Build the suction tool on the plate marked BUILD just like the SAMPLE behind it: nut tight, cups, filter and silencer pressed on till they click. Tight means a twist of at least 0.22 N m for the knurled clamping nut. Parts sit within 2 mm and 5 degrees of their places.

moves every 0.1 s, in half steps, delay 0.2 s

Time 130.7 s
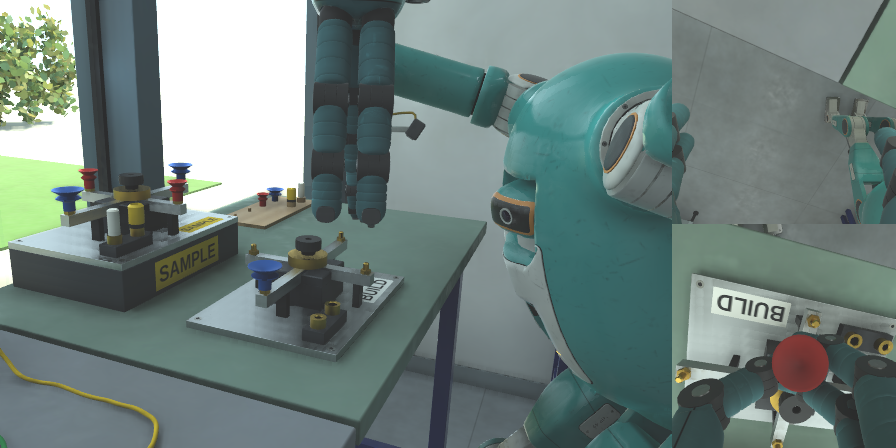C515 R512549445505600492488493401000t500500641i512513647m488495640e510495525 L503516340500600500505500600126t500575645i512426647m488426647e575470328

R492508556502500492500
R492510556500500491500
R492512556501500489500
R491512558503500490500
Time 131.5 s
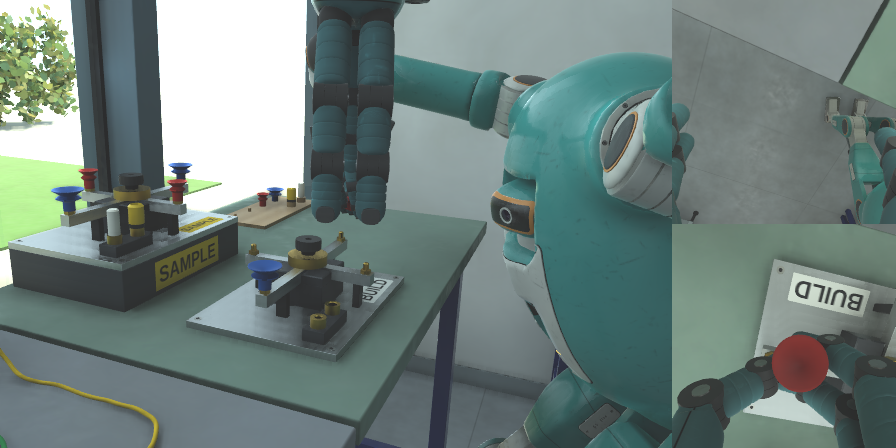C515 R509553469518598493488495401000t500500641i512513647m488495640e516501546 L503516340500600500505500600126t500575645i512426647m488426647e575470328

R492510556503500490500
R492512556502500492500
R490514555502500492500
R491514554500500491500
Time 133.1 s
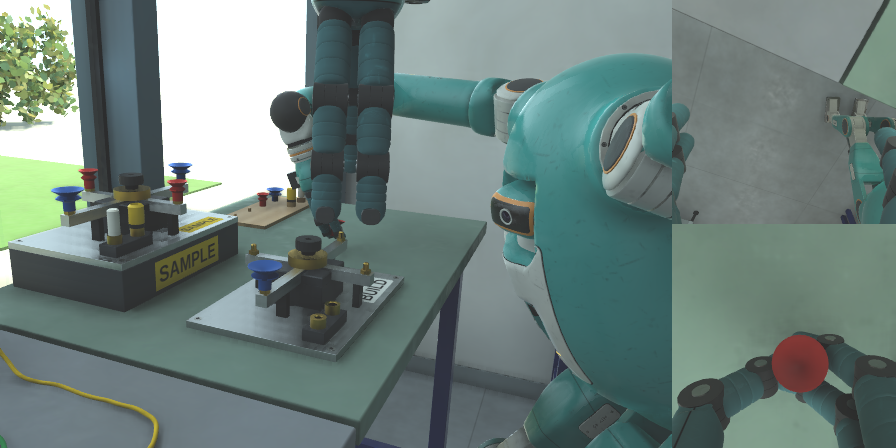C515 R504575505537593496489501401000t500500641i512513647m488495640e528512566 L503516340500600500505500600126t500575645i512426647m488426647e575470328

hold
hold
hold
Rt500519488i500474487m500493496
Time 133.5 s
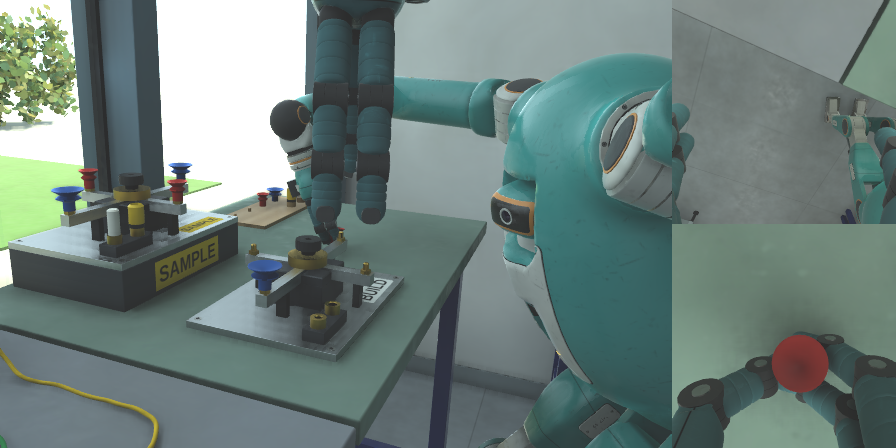C515 R504578505538593496489501401000t500500641i512512647m488495640e527513566 L503516340500600500505500600126t500575645i512426647m488426647e575470328

Rt500505496i500485493m500504501
Rt500489503i500499498m500517506
Rt500483504i500504499m500521506
Rm500522507
Ri500500498m500520506
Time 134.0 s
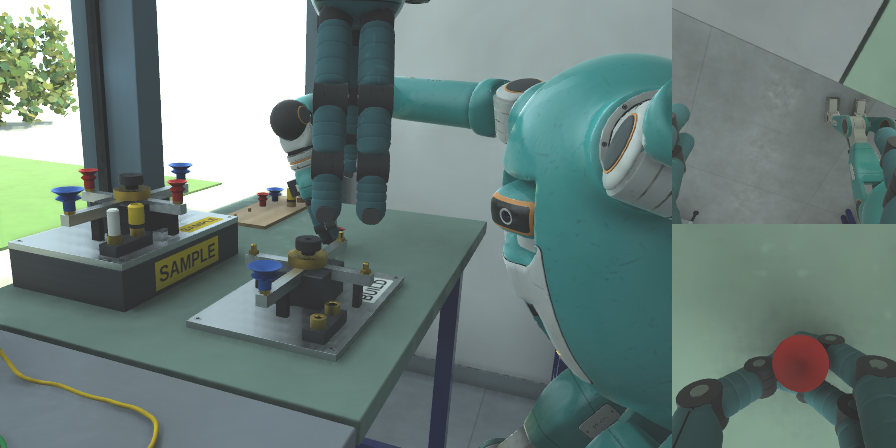C515 R504577505537593496489500401000t500498641i512514648m488496640e527513566 L503516340500600500505500600126t500575645i512426647m488426647e575470328

Rm500517505
Ri500491497m500516505
Ri500487496m500517505
Ri500485495m500518505
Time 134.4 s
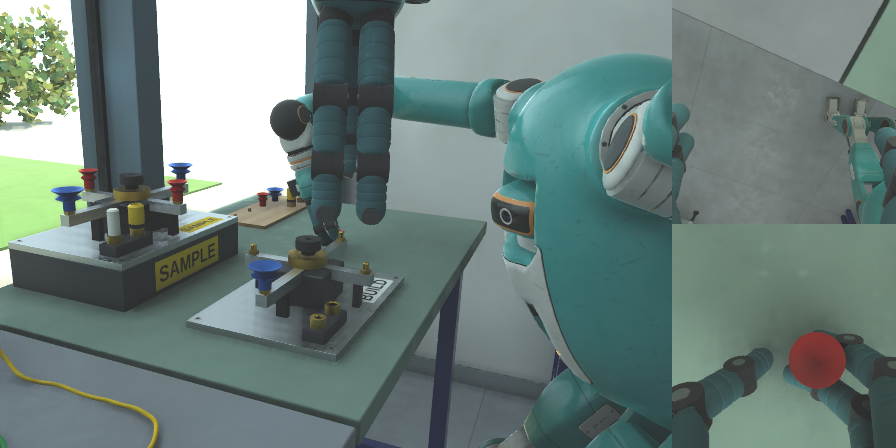C515 R504577505537593496489500401015t500484645i512526649m488506643e527513566 L503516340500600500505500600126t500575645i512426647m488426647e575470328

Ri500482495m500519505
Ri500480494m500520505
Ri500478493m500522505
R498500499503500495500i500476493m500523506
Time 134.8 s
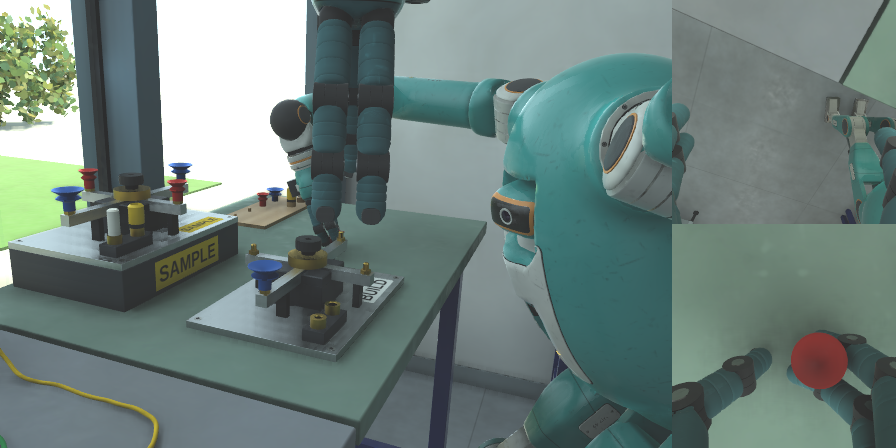C515 R504577505537593496489500401019t500483645i512527649m488509644e527513566 L503516340500600500505500600126t500575645i512426647m488426647e575470328

R497500496509500487500i500474492m500524506
R497498496514500480500i500473491m500526506
R497498496517500480500i500471490m500527506
R496500498514500485500i500469489m500528506
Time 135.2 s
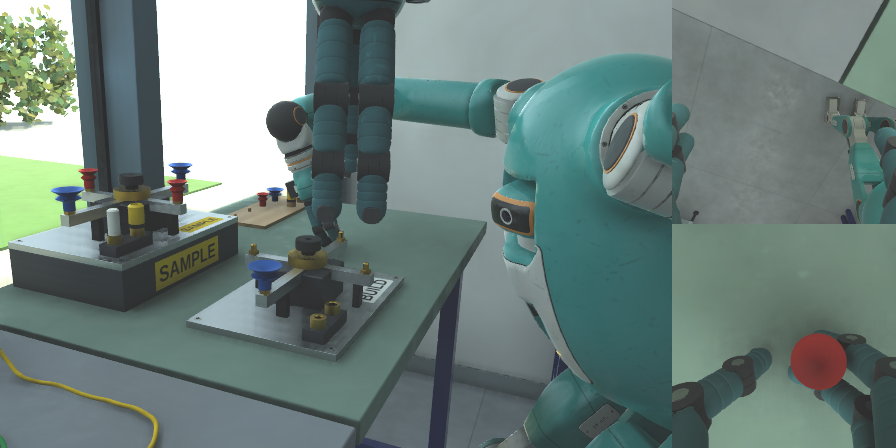C515 R503577505542591499489504401019t500483645i512527649m488510645e525514564 L503516340500600500505500600126t500575645i512426647m488426647e575470328

R498504499506500492500i500467488m500529505
R500504500i500466487m500530505
R502504501i500465486m500532505
R500506500i500464484m500533505
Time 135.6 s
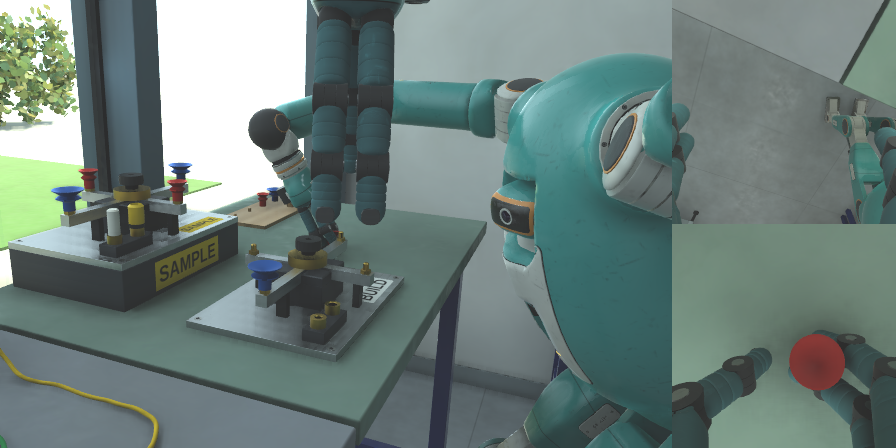C515 R503577504551586507490514402019t500483645i512526649m488510645e521516557 L503516340500600500505500600126t500575645i512426647m488426647e575470328

R500508500i500463483m500535505
Ri500462483m500537506
R499500502i500462482m500539506
Ri500461481m500541506
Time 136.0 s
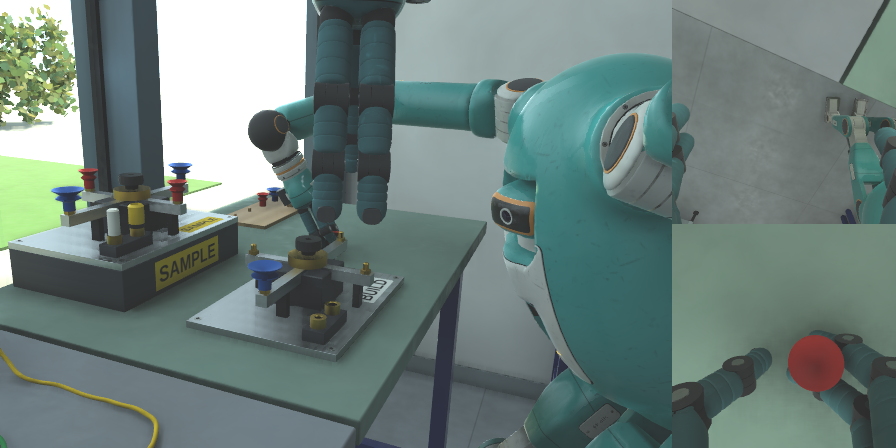C515 R503578504551585507490514401017t500483645i512524648m488509644e521516557 L503516340500600500505500600126t500575645i512426647m488426647e575470328

Ri500460480m500542506
Ri500459479m500544505
Ri500458478m500545505
Rm500547505
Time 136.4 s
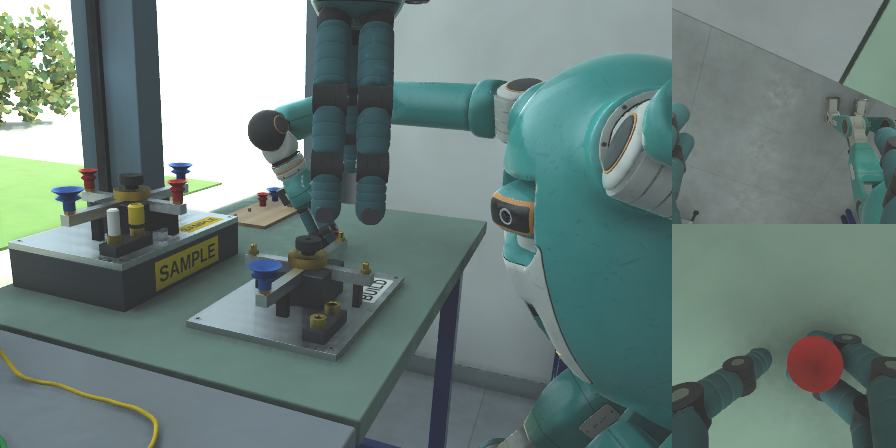C515 R503578504551585507490514401017t500483645i512524648m488509644e521516557 L503516340500600500505500600126t500575645i512426647m488426647e575470328

Ri500457478m500549505
R502504501m500550504
R502506501m500551504
Rm500552504
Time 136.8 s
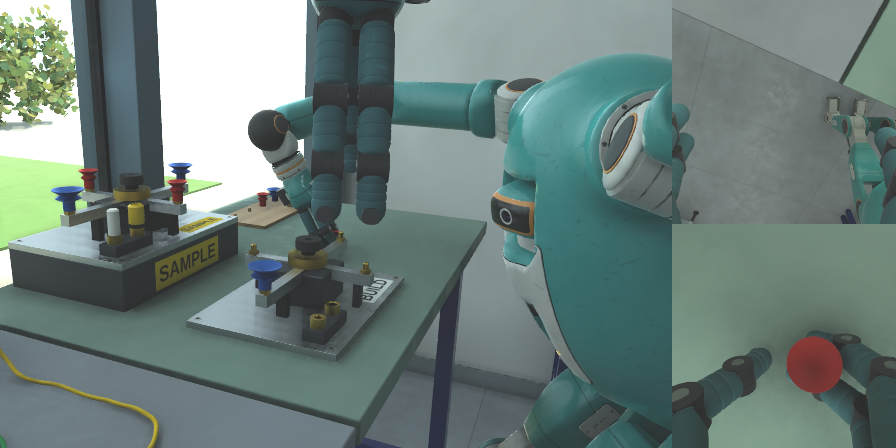C515 R503578504551585507490514401016t500483645i512523648m488509644e521516557 L503516340500600500505500600126t500575645i512426647m488426647e575470328

Rt500497500i500460478m500554503
Rt500493500i500464480m500558501
R502508501
Ri500465481m500558501
R500506500
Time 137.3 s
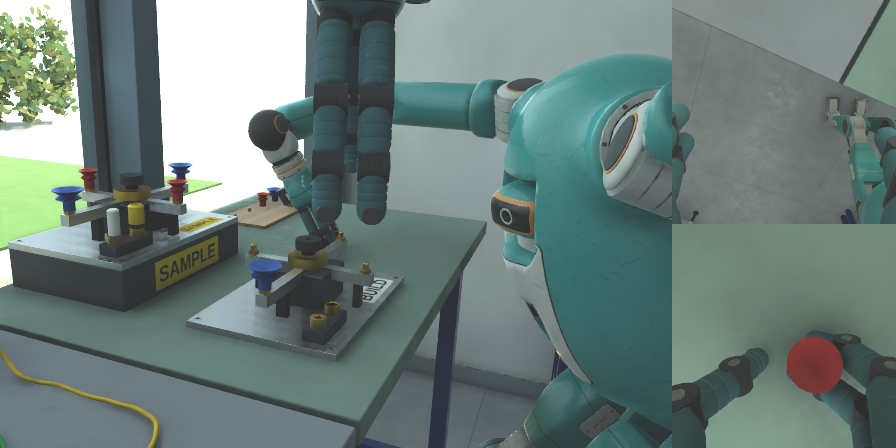C515 R503578504551586507490514401021t500479646i512524648m488509644e521516557 L503516340500600500505500600126t500575645i512426647m488426647e575470328

hold
Ri500464482
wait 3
R501508498t500498500i500466483m500559501
Rt500491500i500473486m500565498
Ri500474486
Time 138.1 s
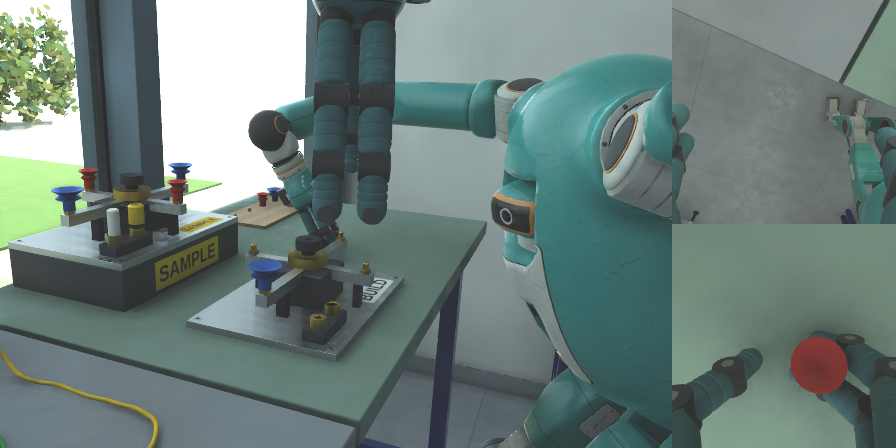C515 R503578505551586507490514401025t500476646i512525648m488511643e521516558 L503516340500600500505500600126t500575645i512426647m488426647e575470328

Ri500475487
R501510498501500498500i500472488
Ri500471488
hold
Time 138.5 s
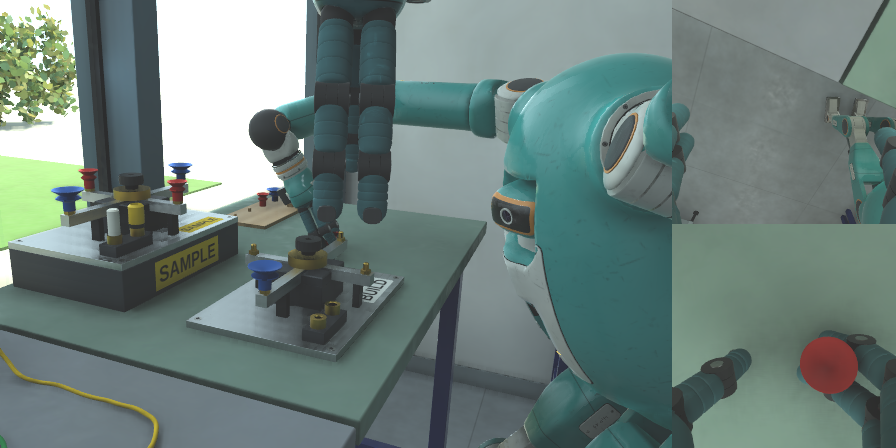C515 R503577505551586507490514402041t500467646i512533647m488517644e521516558 L503516340500600500505500600126t500575645i512426647m488426647e575470328

hold
hold
hold
R500512496506500496500i500468488
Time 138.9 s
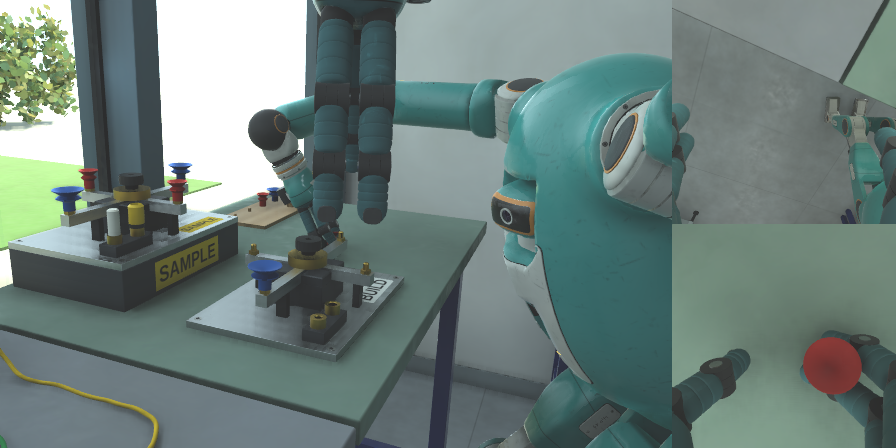C515 R503577505551585507490514402042t500467646i512534647m488519644e521516558 L503516340500600500505500600126t500575645i512426647m488426647e575470328

R499510493513500493500
R498510490515500492500
R500512491515500492500e481494468
R499512493515500492500e480490465
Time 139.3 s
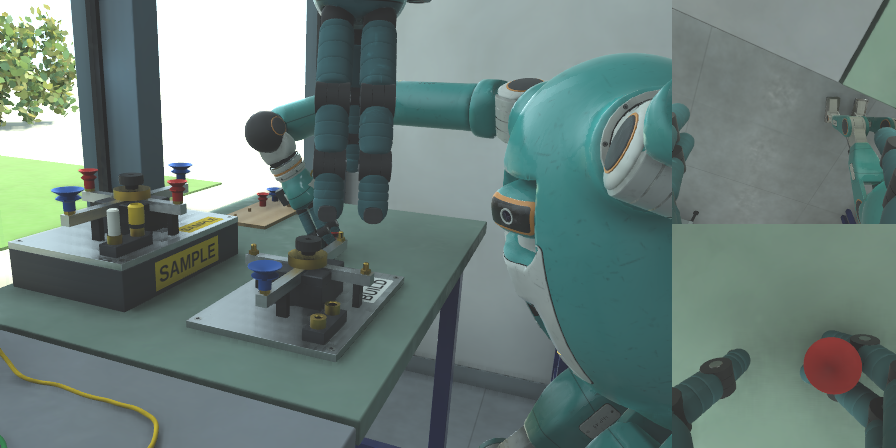C515 R503577504554583512490520403043t500467646i512534646m488519644e519516555 L503516340500600500505500600126t500575645i512426647m488426647e575470328

R499512493515498492500t500497500i500470489m500560496e481494466
Rt500489500i500478492m500568492
R502512496504500497500t500488500i500481493
R501512498t500491500i500482494
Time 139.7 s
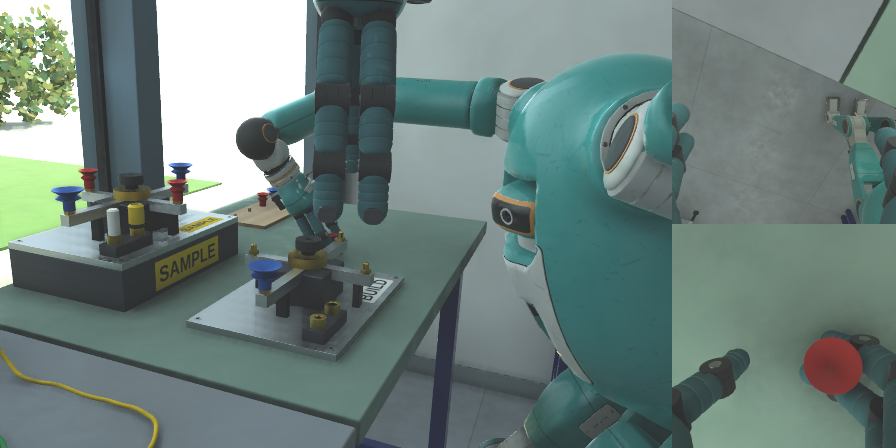C515 R503577503558579521492531405043t500466646i512534646m488518643e515514549 L503516340500600500505500600126t500575645i512426647m488426647e575470328

Ri500480494
R500516496500500500500i500479495m500564492
Ri500479495
hold
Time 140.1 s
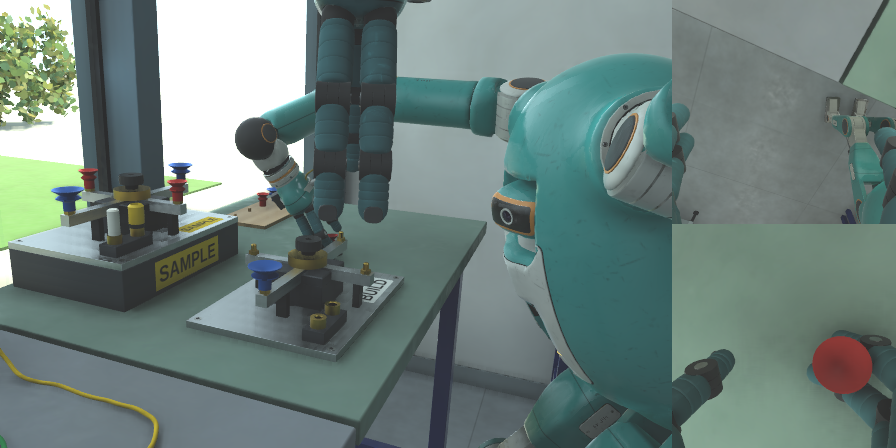C515 R503576504558579521492531405060t500455646i512541646m488524643e515513548 L503516340500600500505500600126t500575645i512426647m488426647e575470328

Ri500479496
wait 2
Ri500479497
hold
Ri500479497
Ri500479497
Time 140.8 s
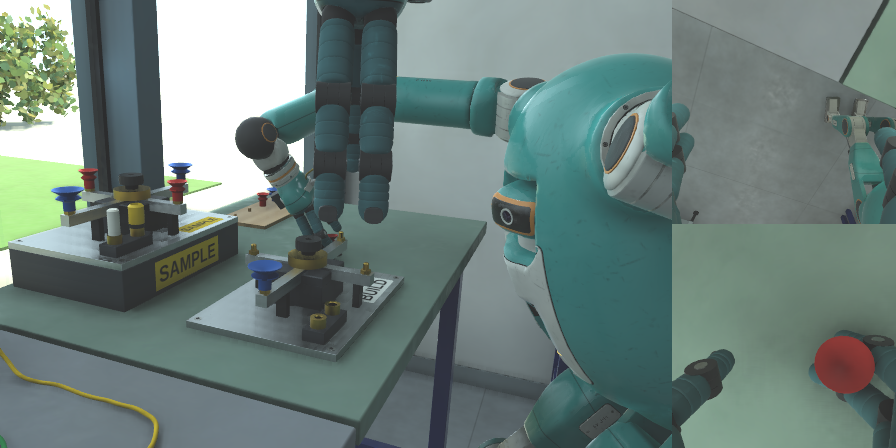C515 R503576504558579521492531405062t500455646i512542646m488525643e515513548 L503516340500600500505500600126t500575645i512426647m488426647e575471328

hold
hold
Ri500479497
hold
Ri500479498
Ri500480498
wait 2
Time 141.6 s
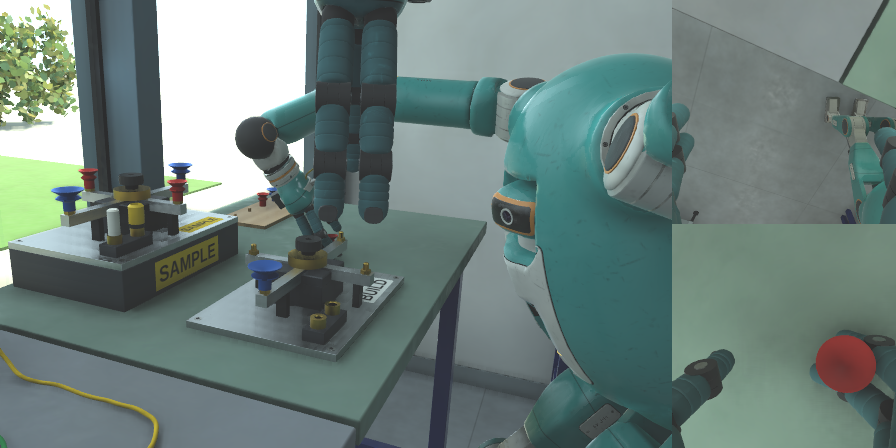C515 R503576504558579521492531405062t500455646i512544646m488526643e515513548 L503516340500600500505500600126t500575645i512426647m488426647e575471328

hold
hold
hold
hold
hold
hold
hold
Ri500478497
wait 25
Ri500477497
hold
hold
hold
hold
hold
hold
hold
hold
hold
hold
Ri500477496
hold
hold
hold
hold
hold
hold
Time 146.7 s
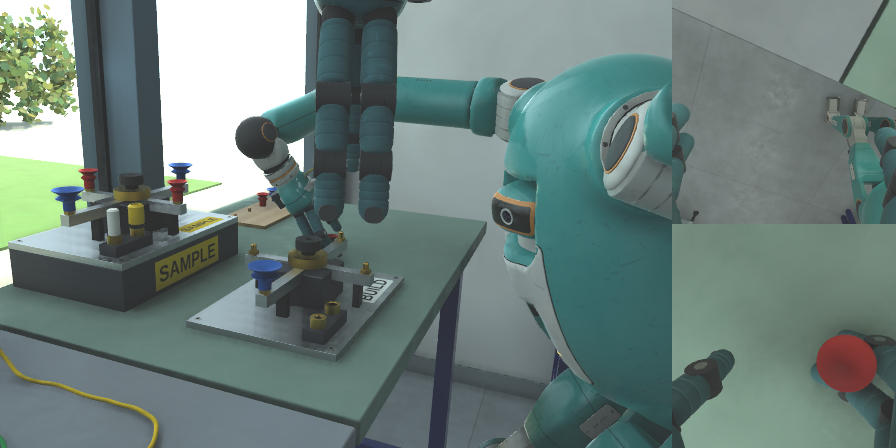C515 R502576504558579521491531405063t500455646i512544646m488526643e515513548 L503516340500600500505500600126t500575645i512426647m488426647e575471328

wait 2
R502518496t500501500i500476496m500559493
R503518499t500499500i500478497m500561492e496498494
R502518501t500494500i500483498m500565489e498490495
R503516504t500499500i500479497m500561491e496494494
Rt500493500i500486499m500565488
R502518501t500499500i500480499m500561491
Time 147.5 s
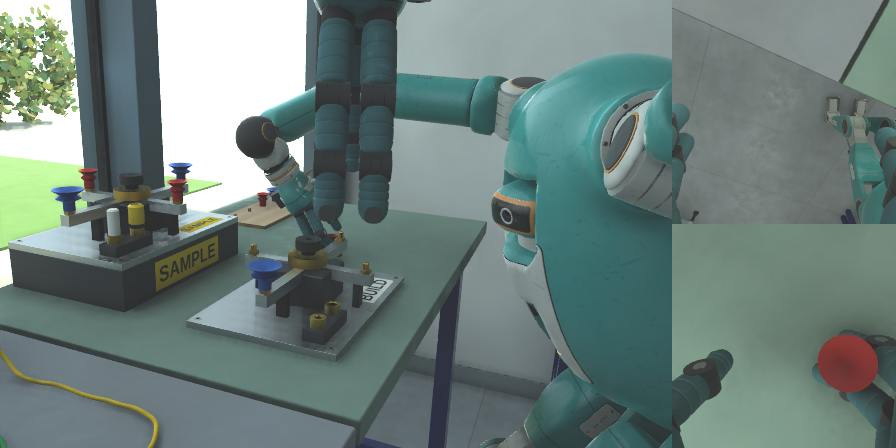C515 R503576504557579521491531405067t500453646i512546646m488528643e515511548 L503515340500600500505500600126t500575645i512426647m488426647e575470328

R503516504t500492500i500488501m500564488
Rt500501500i500481499m500560490
R504518502t500493500i500488501m500567485
R504518502t500501499i500481499m500560488
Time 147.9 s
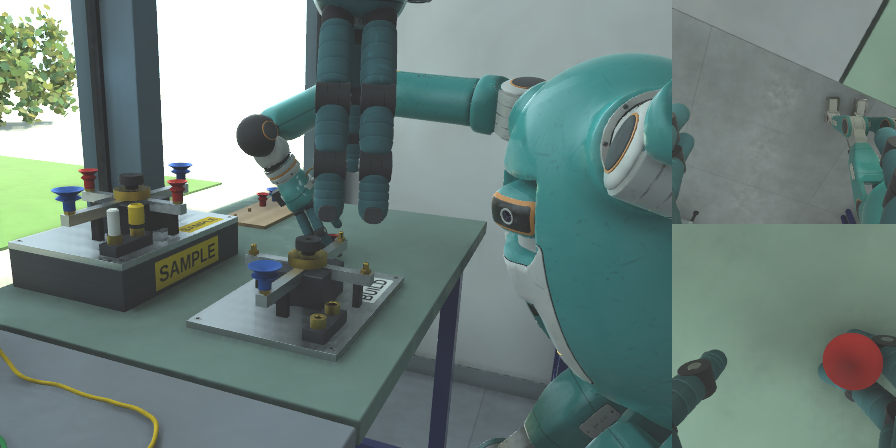C515 R503576505557579520491530405077t500448646i512551647m488533644e516510549 L503516340500600500505500600126t500575645i512426647m488426647e575470328

R504516502t500492500i500489502m500566484
R504518502t500502500i500480500m500558487
R504518502t500493500i500488502m500565483
R504518502t500501500i500480500m500557486
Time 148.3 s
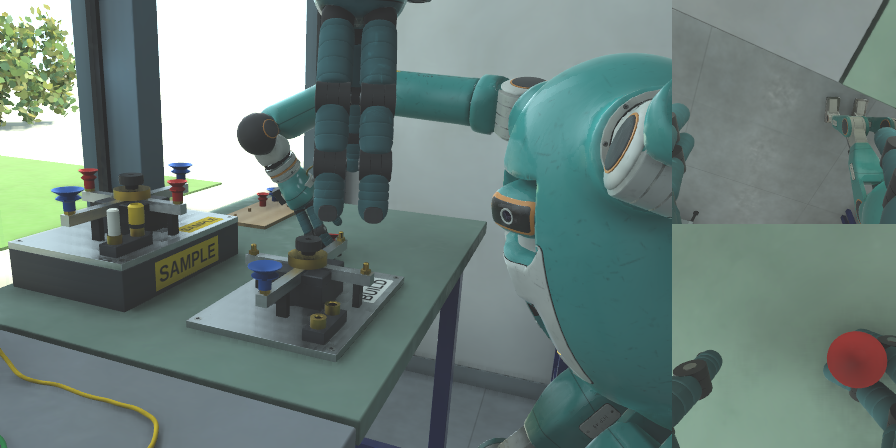C515 R503575506557580520491530405085t500445646i512556647m488537645e516510550 L503516340500600500505500600126t500575645i512426647m488426647e575470328

R504518502t500493500i500488502m500564482
R504518502t500499500i500479501m500556485
R504518502t500494500i500487503m500560482
R504520500t500499500i500478501m500556484
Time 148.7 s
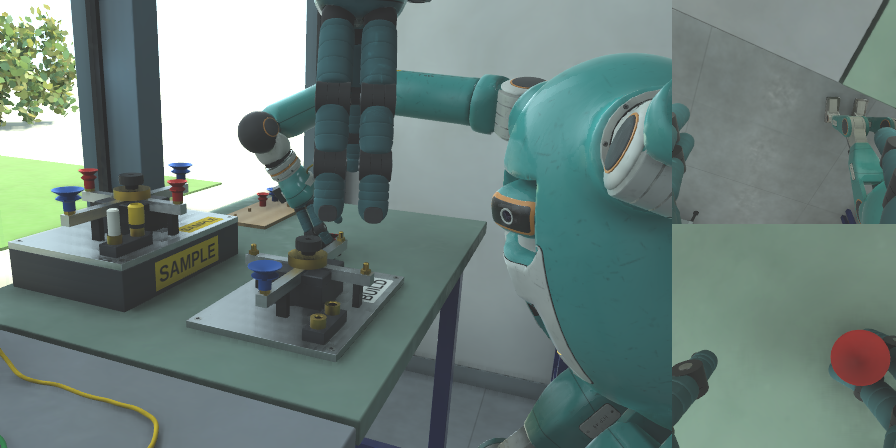C515 R503575507557580520491530405090t500443646i512559646m488540645e517510551 L503516340500600500505500600126t500575645i512426647m488426647e575470328

R504518502t500495500i500486503m500560481
R504518502t500491500i500493505m500567475
Ri500495505
Rt500492500i500493506
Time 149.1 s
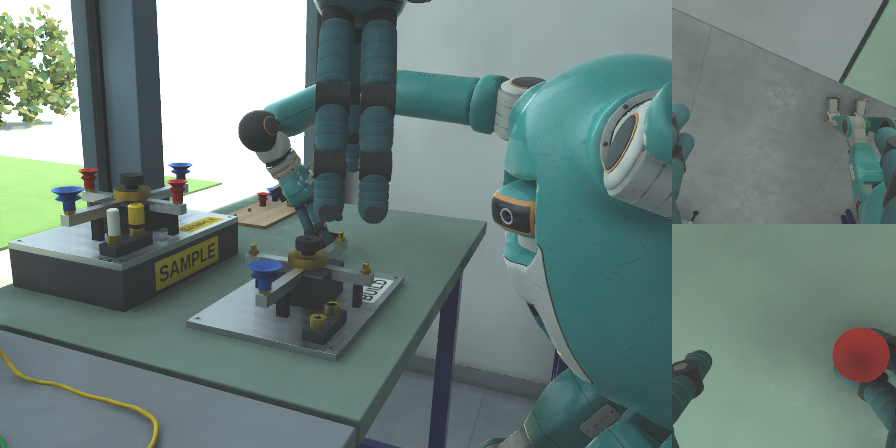C515 R503574509557580519491530405100t500437646i512563646m488545646e517509552 L503516340500600500505500600126t500575645i512426647m488426647e575470328

hold
Ri500484506
Ri500481506
hold
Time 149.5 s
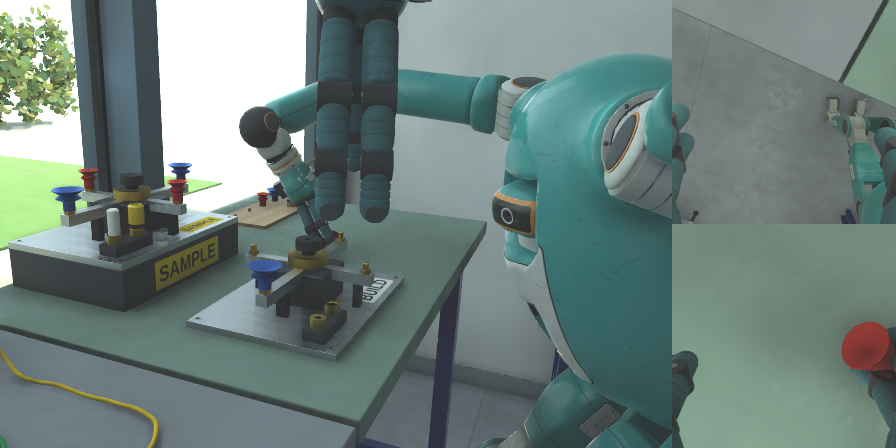C515 R503573509557580518491528404122t500428646i512576646m488557648e518509553 L503515340500600500505500600126t500575645i512426647m488426647e575470328

R503526495i500479505
R503510499i500479505e495490488
R504492506507500499500t500504500i500488504m500528489e499470493
R504490506t500512500i500492504m500499497e502474496
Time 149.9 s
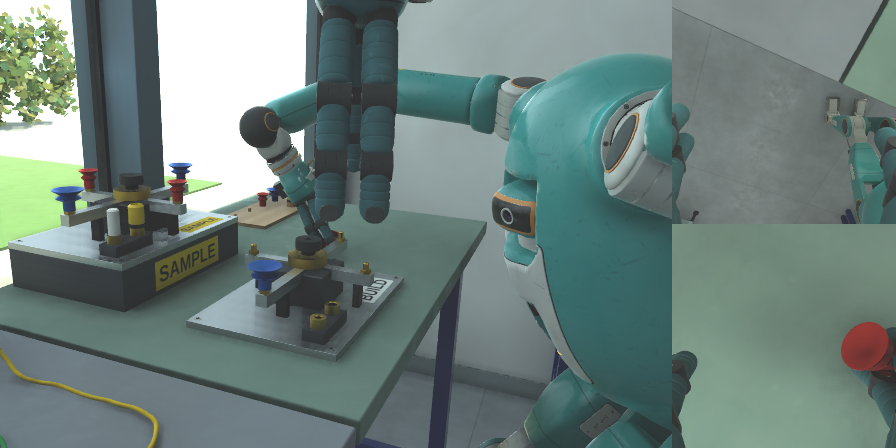C515 R503573509557580518491527404122t500427646i512576646m488558649e518509553 L503516340500600500505500600126t500575645i512426647m488426647e575470328

R502490501504498502500t500512500i500489506m500490500
R502496496t500510499i500490505m500488500
R500502496499500502500t500506499m500488500
R498504495t500505499m500489499
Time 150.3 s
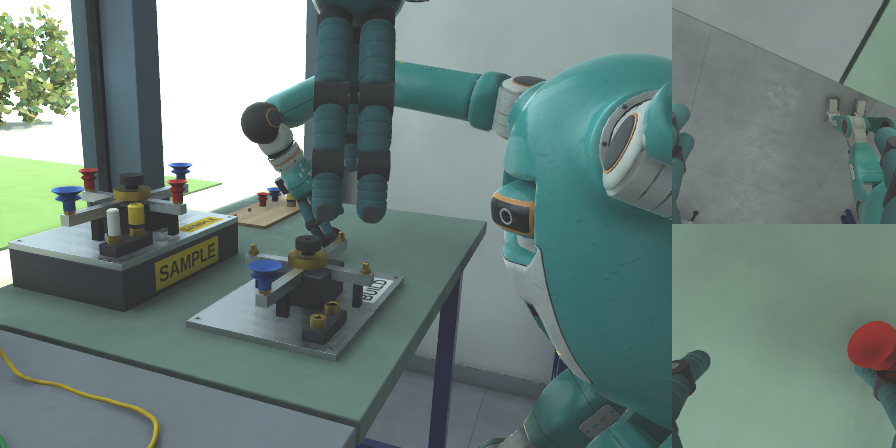C515 R503571510556580519492529405114t500439646i512580644m488558647e518504553 L503515340500600500505500600126t500575645i512426647m488426647e576470328

R500504496497500501500t500504500m500489500
R501504494496498503500t500504500m500488500
R500506496t500504500m500488500
R500506496499500502500t500505500m500488500
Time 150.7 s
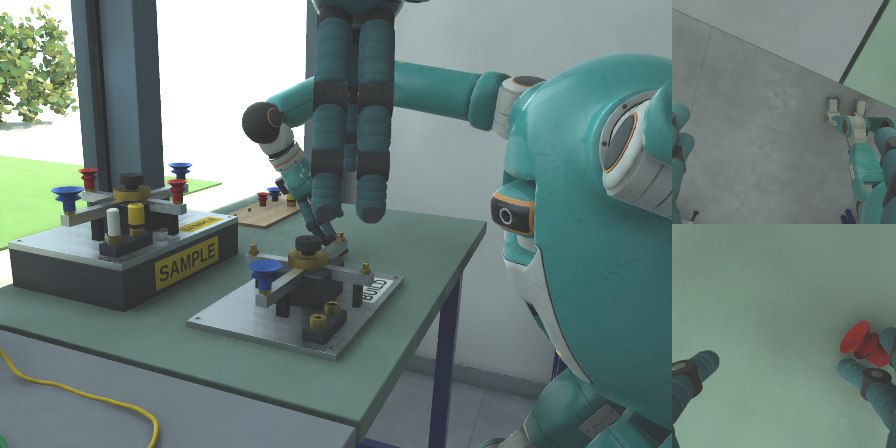C515 R503571509556581518491528404100t500444645i512575646m488547646e518504553 L503516340500600500505500600126t500575645i512426647m488426647e576470328

R501504494496500503500t500505500m500488500
R501504494t500506500m500490500
R500504496t500506500m500495500
R500504496498500504500t500506500m500496500
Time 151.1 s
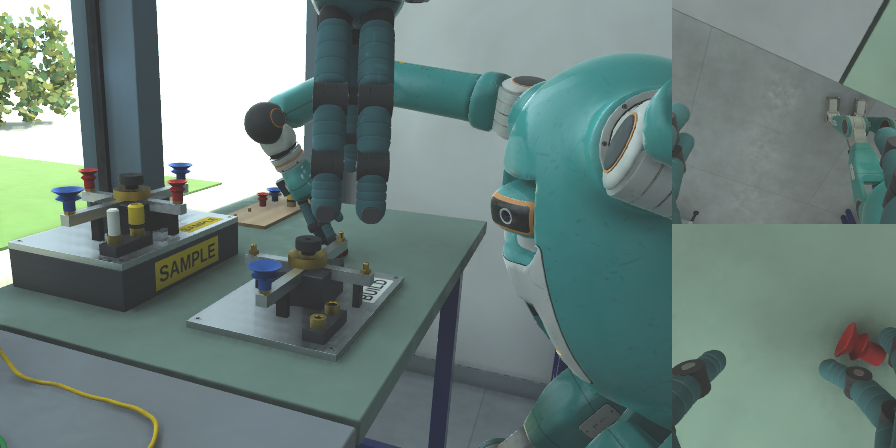C515 R503572507554583517492525404086t500450645i512574646m488531647e519505553 L503516340500600500505500600126t500575645i512426647m488426647e575470328

R501504494496500503500t500505500
R501504494496498503500t500505500
R500504496t500505500
R500502496496500503500t500505500
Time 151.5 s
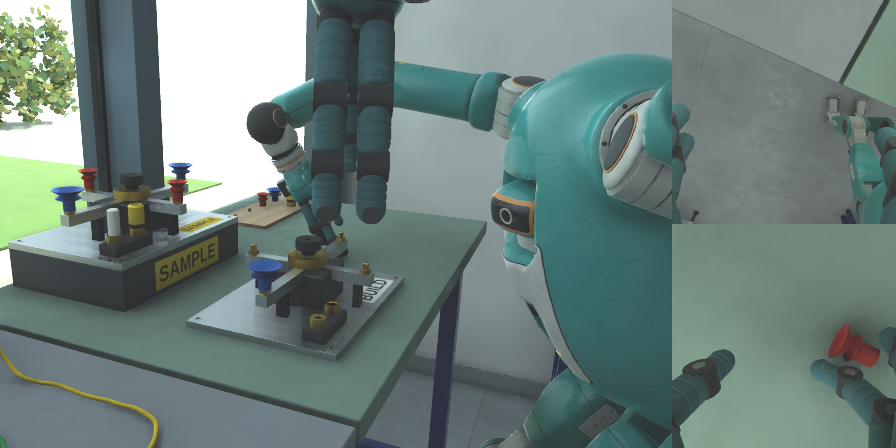C515 R503573506552584516491524403078t500456645i512574646m488527647e519505553 L503516340500600500505500600126t500575645i512426647m488426647e575470328

R500502496t500508500
R500504496498500504500t500511500
R499504493t500511500
R501502494497498501500t500505499i500492502m500495499
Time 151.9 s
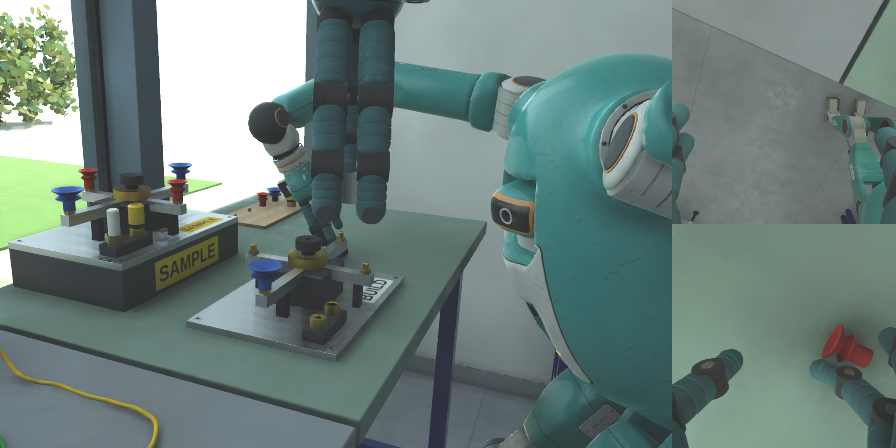C515 R503574505551585514491522403070t500463645i512574646m488526647e519505554 L503516340500600500505500600126t500575645i512426647m488426647e575470328

R500502496497498501500t500502500i500497500m500499500
R500504496496500503500t500502500i500490500m500501500
R501504494496500503500i500491499
R501504494i500490499m500502500
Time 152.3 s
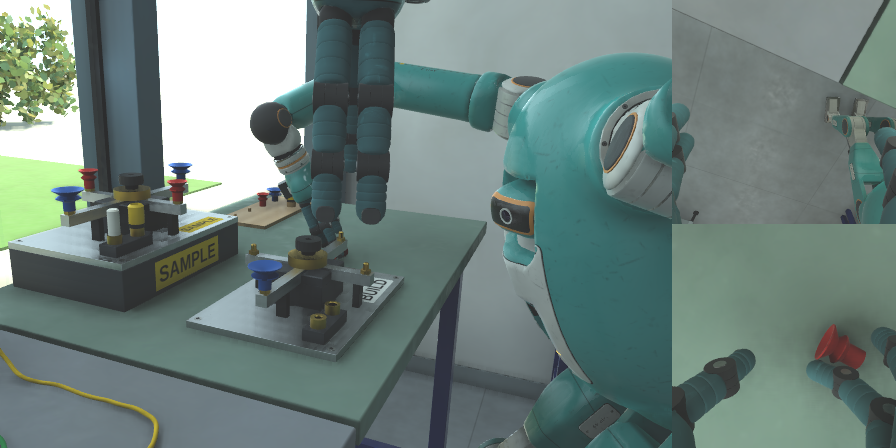C515 R503574504549586514492520402059t500471645i512569647m488524646e519505554 L503516340500600500505500600126t500575645i512426647m488426647e575470328

R500502496497500501500i500490499
R500502496496500503500i500489500
R501502494i500488500
R501504494498500504500i500488500
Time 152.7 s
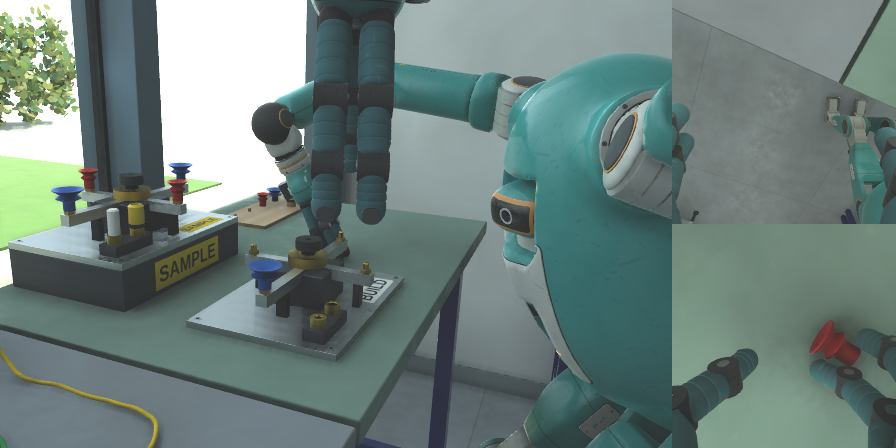C515 R503575503548587511492517402052t500473645i512557646m488526646e519505554 L503516340500600500505500600126t500575645i512426647m488426647e575470328

R499504493i500488500
R498502495496498503500i500488500
R500502496i500488500
Ri500488500
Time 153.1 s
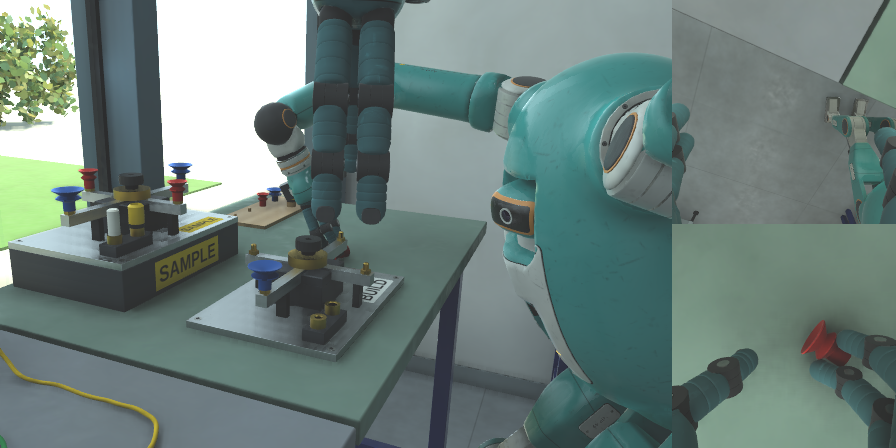C515 R503576501546588510492516402046t500473645i512545647m488526646e519506554 L503516340500600500505500600126t500575645i512426647m488426647e575470328

R501500498i500488500
Rt500509498i500494499m500494499
Rt500520493i500487497m500487496
Rt500523491i500485495m500484495
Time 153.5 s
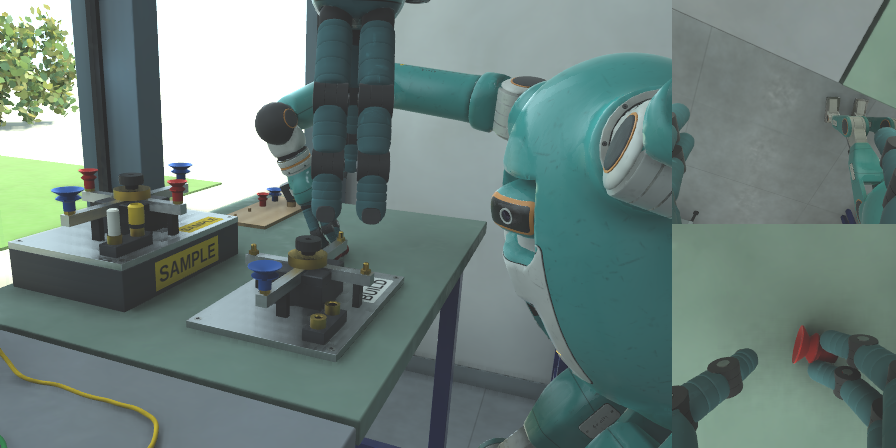C515 R503576501546588510492515401039t500473645i512532647m488524646e519506554 L503516340500600500505500600126t500575645i512426647m488426647e575470328

Rt500493502i500497501m500506502
hold
Rm500513504
Rm500508502
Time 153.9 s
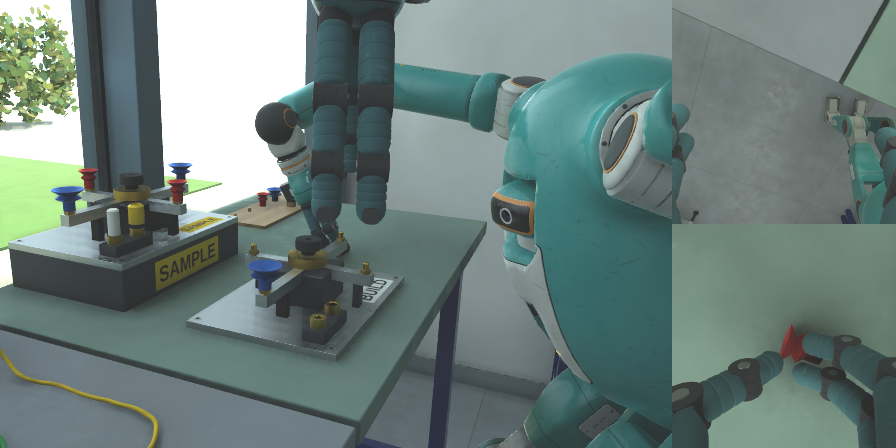C515 R503576501546588510492515401009t500491639i512521644m488513643e519506554 L503516340500600500505500600126t500575645i512426647m488426647e575470328

Ri500502500m500507501
Rm500507501
Rt500496500i500505500m500511501
R500498500m500512501
